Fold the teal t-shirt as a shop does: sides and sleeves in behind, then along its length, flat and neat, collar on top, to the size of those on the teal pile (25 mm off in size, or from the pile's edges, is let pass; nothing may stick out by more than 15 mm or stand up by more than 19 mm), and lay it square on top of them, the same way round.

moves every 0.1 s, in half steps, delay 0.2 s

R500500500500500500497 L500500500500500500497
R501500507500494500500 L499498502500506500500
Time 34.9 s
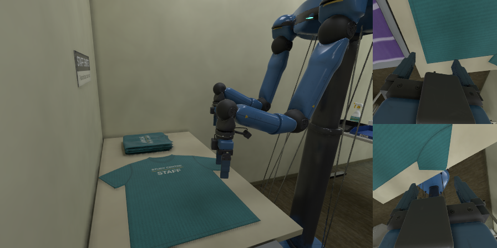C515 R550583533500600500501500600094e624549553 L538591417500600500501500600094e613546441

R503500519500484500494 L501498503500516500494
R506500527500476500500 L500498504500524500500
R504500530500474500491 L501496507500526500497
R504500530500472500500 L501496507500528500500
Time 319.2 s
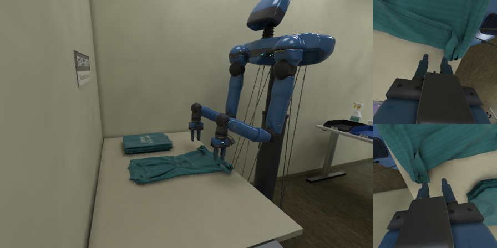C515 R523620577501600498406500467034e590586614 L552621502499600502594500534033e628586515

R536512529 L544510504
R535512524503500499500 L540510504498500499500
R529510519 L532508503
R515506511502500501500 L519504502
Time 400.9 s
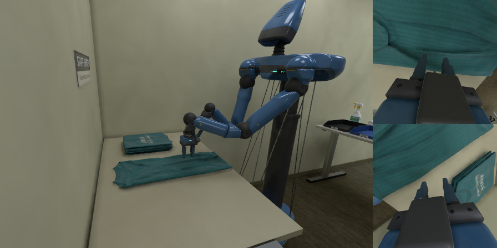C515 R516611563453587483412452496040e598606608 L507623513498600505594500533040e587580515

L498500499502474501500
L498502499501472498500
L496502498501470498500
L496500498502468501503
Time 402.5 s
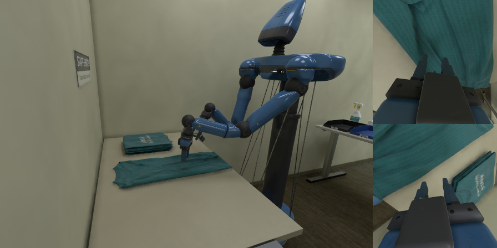C515 R516611563453587483412452496040e598606608 L503626510494600504526497597038e585579513

L491506492502464501500
L492508492500466500503
L492512494500468500500
L492518494502470501500
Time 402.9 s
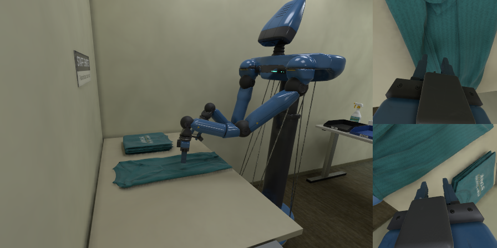C515 R516611563453587483412452496040e598606608 L501627508494600504498496600038e584577513

L490524493503472499500
L490528493503474499497
L493530497502482501500
L498528499
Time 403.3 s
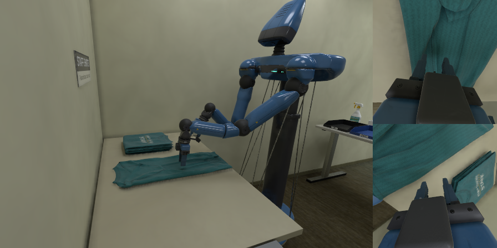C515 R516611563453587483412452496040e598606608 L499631507493600503474495596041e582575512

L500522500
L500518500
L500512500
L500508500
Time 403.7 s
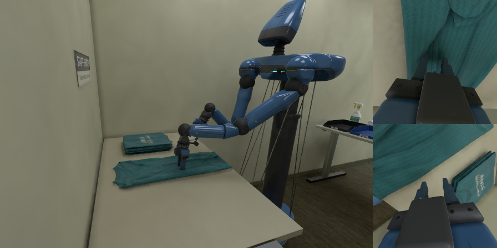C515 R516611563453587483412452496040e598606608 L498638506493600503466494594036e581574512

hold
hold
L500498500500500500495
hold
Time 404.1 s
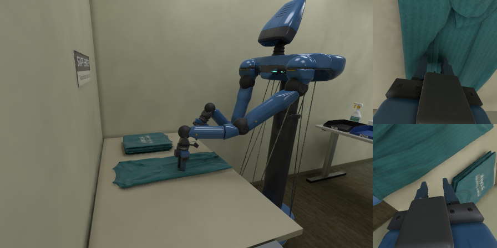C515 R516611563453587483412452496040e598606608 L498640506493600503466494594036e581573512

hold
hold
L502500501500500500495
L503500499
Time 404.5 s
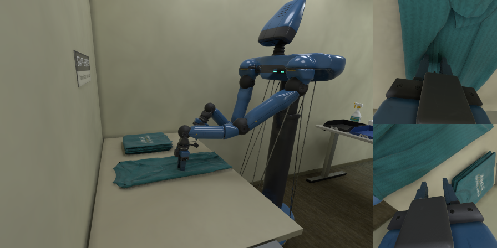C515 R516611563453587483412452496040e598606608 L498640506493600503466494594031e581573512

L504500495500500500494
L502500494502500501500
L502498494502500501495
L502498494502500501500
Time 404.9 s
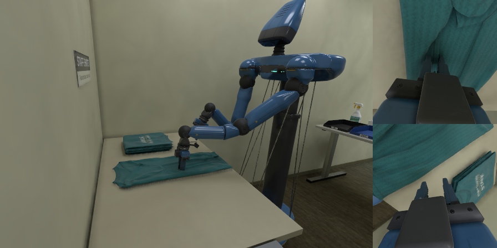C515 R516611563453587483412452496040e598606608 L498640505493600504466494594020e582574512

L502500494502500501495
L502500494502500501500
L502500494502500501497
L502500494502500501500
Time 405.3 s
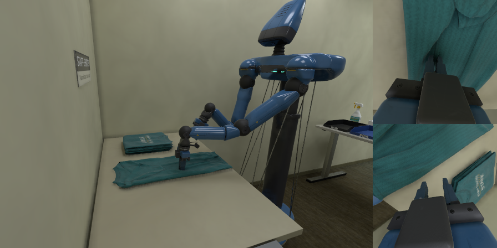C515 R516611563453587483412452496040e598606608 L499640504492600505466493594010e582575511

L502500494504500502497
L502500494
L502500494502500501500
hold
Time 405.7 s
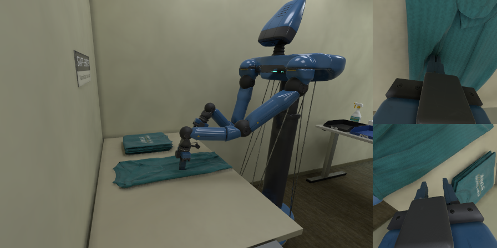C515 R516611563453587483412452496040e598606608 L499640503491599507467490594002e583576510

L501500498502500501500
L501498498504500500500
L500496500506500501500
L499496502506500502500
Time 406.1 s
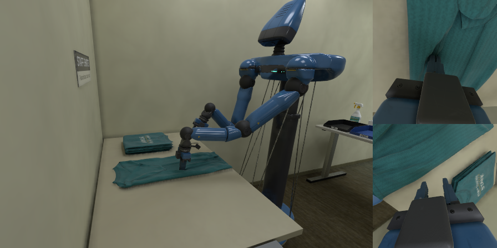C515 R516611563453587483412452496040e598606608 L499640502491599509467489594002e584576509

L499496502504500502500
L498490506506500502500
L498484510507500503500
L496486514509500504500
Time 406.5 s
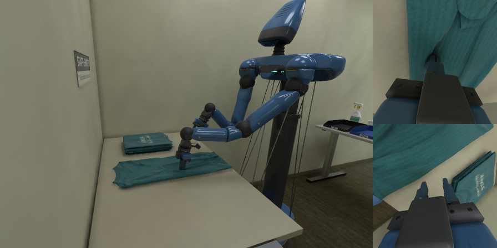C515 R516611563453587483412452496040e598606608 L499639503490599513467485593002e584576508

L494490519512500503500
L492496523514500504500
L491502525513500506500
L493506521513500506500
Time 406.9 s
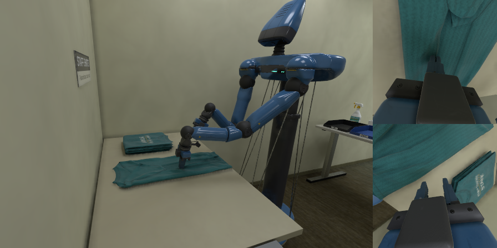C515 R516611563453587483412452496040e598606608 L498636506487597520467477592002e584577508

L495508517511500505500
L497508512507500503500
L497506507506500502500
hold
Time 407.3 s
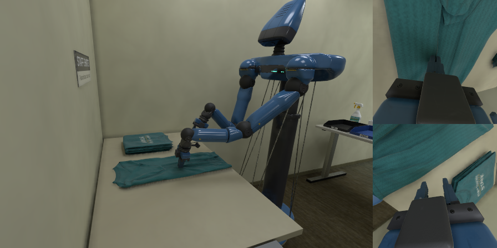C515 R516611563453587483412452496040e598606608 L496638511484595528468468589002e584577507

hold
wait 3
L499502502496500498500
L499504502494500498514
L499504502496500498507
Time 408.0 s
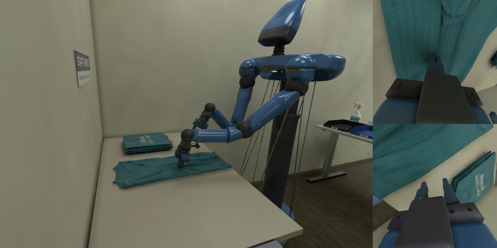C515 R516611563453587483412452496040e598606608 L496638511483594530468466589002e584577507

L499502502498500499512
L498500504
L499500506
L498500510
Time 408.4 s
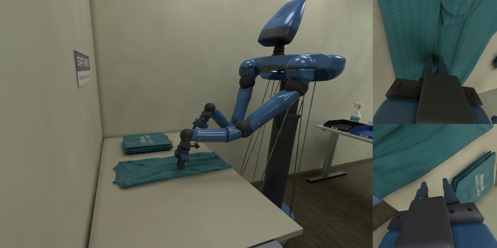C515 R516611563453587483412452496040e598606608 L496639512484595527468469590010e584576508

L496500514
L494498515
L494498515
L495498515
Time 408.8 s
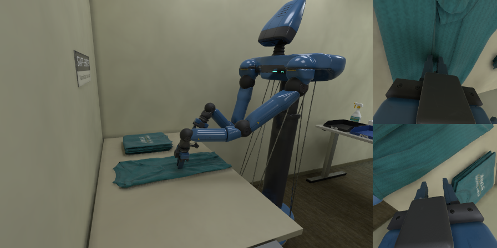C515 R516611563453587484412452496040e598606608 L495639514484595527468469590014e583575509

L496494514
L499484508
L501472503500500500504
L507456494
